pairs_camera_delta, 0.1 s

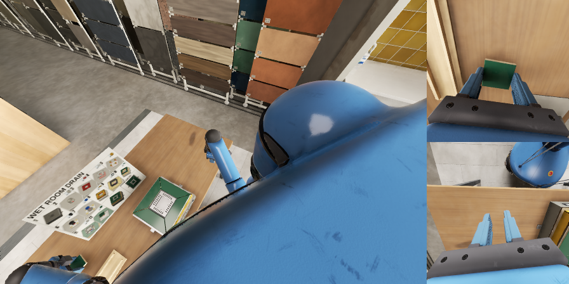R -2 99 850, 0 55 84, -25 81 -53, 26. L -656 588 677, 0 54 84, -83 -48 31, 57. Base. Camera 942, 0 -54 -84

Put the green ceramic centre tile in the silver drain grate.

R: position x=+1 y=+0 z=+0 | L: position x=+5 y=-4 z=+0 rotation rx=+0.0 ry=+0.5 rz=+0.9 grip=-10
